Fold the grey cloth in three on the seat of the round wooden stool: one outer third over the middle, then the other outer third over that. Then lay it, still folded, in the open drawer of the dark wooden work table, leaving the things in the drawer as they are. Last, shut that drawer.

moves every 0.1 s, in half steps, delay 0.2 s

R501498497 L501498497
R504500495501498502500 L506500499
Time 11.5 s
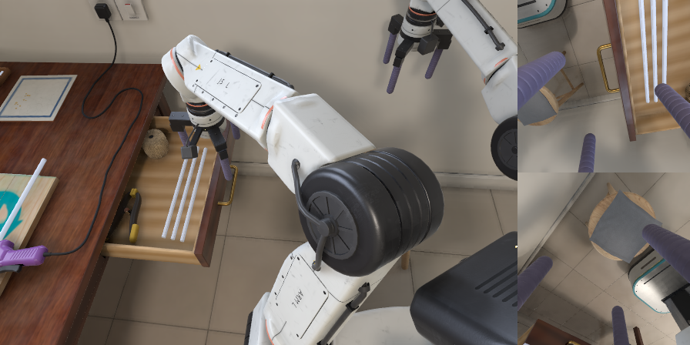C556 R583658425500600500599500488116e604611331 L467656366500600500401500512116e523574287

R509506491502496504496 L513504500500500496496
R513510486505494506500 L522510500501498493500
R513514482507490510491 L529514499500498491495e499502507
R518516477506488512500 L538518499500498487500e497502508
R521520476508486516495 L544522502501498484495e493500508
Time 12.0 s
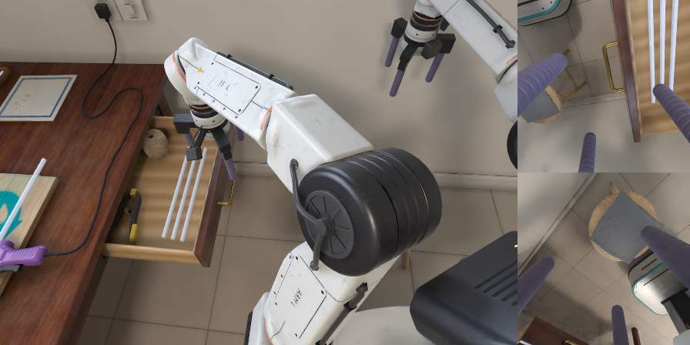C556 R585660423496600503600505493107e609603325 L472658367505600500401505511107e523574287

R522524473511482517500 L551526503500498482500e490498507
R524528467512480519494 L559528501500498478494e487498509
R525530465513480520500 L562532502500496478500e486498507
R527528466513478520495 L564532503500496478495e484498508
R528528467513478520500 L564530501501498477500e482496509
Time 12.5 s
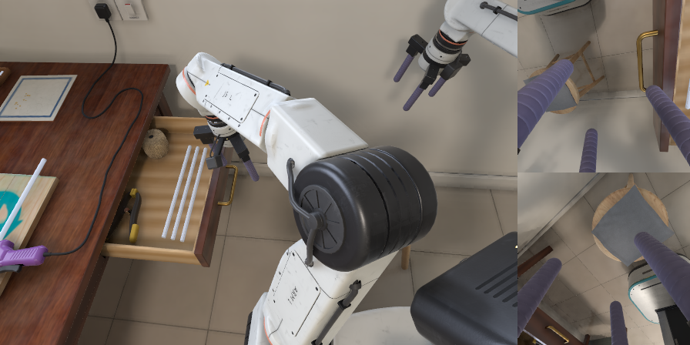C556 R592669415476596511597522514092e625591313 L488667368525597499403525508092e521574288

R528528467511478521495 L561530500501498477495e478496509
R528528467511480521500 L561530500499496476500e475498513
R530528467513480520494 L560530503499496476494e477500516
R528528463513478520500 L561530505501496477500
R525528462511478521495 L562530506501496477495
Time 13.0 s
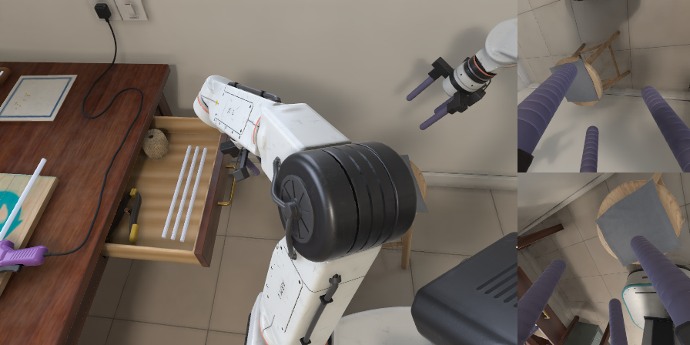C556 R599677407457589516587536534080e648591305 L503675368543590499410543505080e516573290

R526530464511478521500 L561528505500498478500
R529532465513478520494 L561528505500498478494e476504528
R527530466513480520500 L559528501500496478500e477506530
R527526466511480521495 L557528502501496477495e472506533
R525526465510478520500 L557530502501496477500e469508536
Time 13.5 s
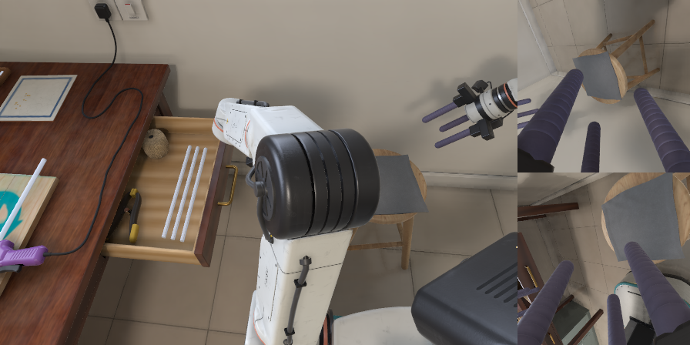C556 R606685397438577515569546556069e673603299 L521684370561579500421561502069e509574296

R525528465512478519494 L557534502499496476494e468514543
R525528462513478520500 L556532505500496478500e468516546
R528528463511478521495 L555530503501496477495e466518547
R528526463511478521500 L557528502501496477500e468522551
R526528464513480520496 L557528502500496478496e468526552
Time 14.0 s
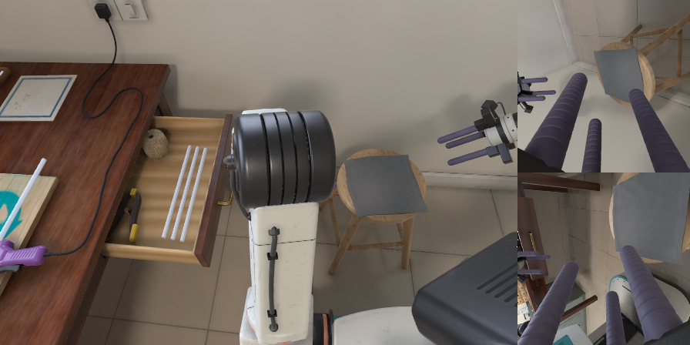C556 R614693388422562508547549573053e690620293 L537693371577564502436577500053e501577307

R525526467512480519500 L553524502500498478500e470528551
R524524467509482518497 L546520501501498479497
R519520472507484514500 L538518500501496484500
R515516477506486512500 L534516500500496487500
R511512483505490509500 L525514501501498488500
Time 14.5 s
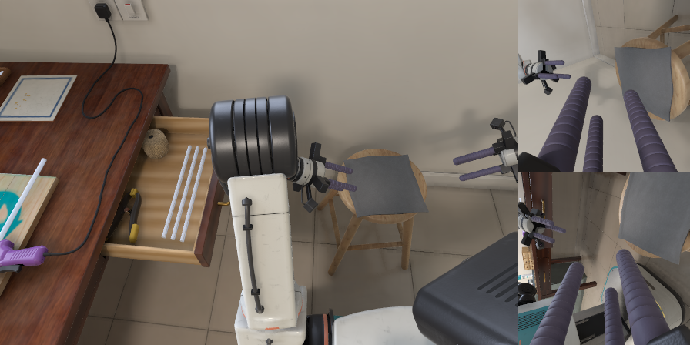C556 R621701378411546499523547585046e698635290 L552700371588547505453588498046e493584319

R509510486504492507500 L519512502500500491500
R505504488 L511506499
R502500495501498502503 L502500499501500497503
hold
hold
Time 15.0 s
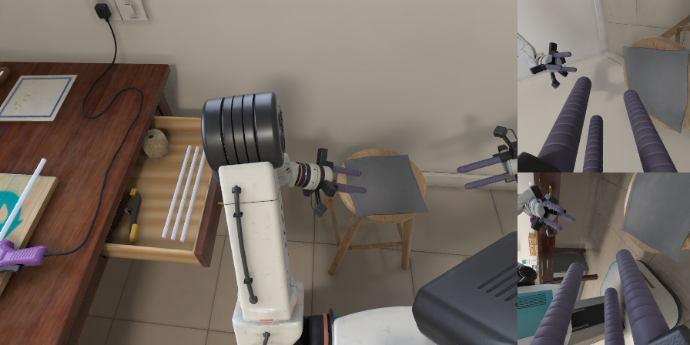C556 R623703376409542495516545588046e699639290 L556703372591542505458591498046e490588324

hold
R499498498502500499495 L499498498500500500503
L499498498500500500503e510500502
L499498498500500500503
L499500498500500500495
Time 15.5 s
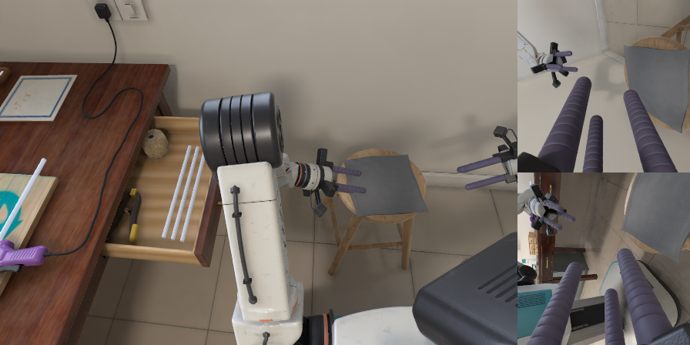C556 R623703376409542495516545588045e699639290 L556703372590542505458591498049e491588324

hold
L497498499
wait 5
R496496497 L499498498
hold
hold
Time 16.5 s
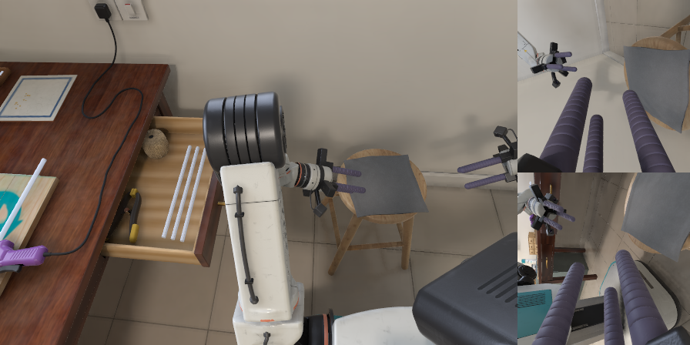C556 R623703376409542495516545588044e699639290 L556703372590542505458591498044e491588324

hold
R499500498 L499502498
R499510498e498512505 L499510498e501514502
R499524498e498528505 L497524499e500528500
R497536499e498540505 L497536499e501540502
R497544499e497544508 L499546498e499546507
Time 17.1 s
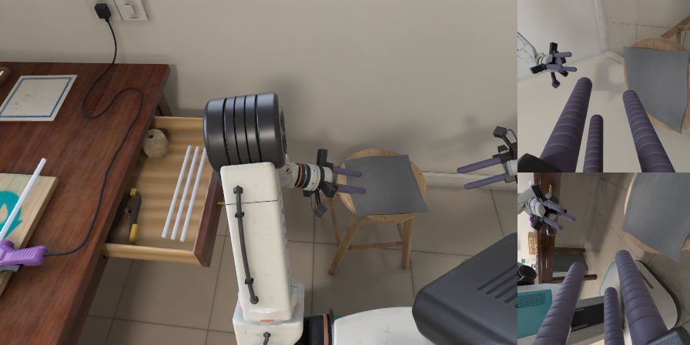C556 R623706376409542495516545588044e699642290 L556706372590542505458591498044e491591324

R499550498e497546508 L499552498e499550512
R499546498e498544505 L497546499e499548507
R499538498e498542505 L497538499e501542502
R499536498e498542505 L499536498e501540502
R500538500e498542505 L499538498e499542503
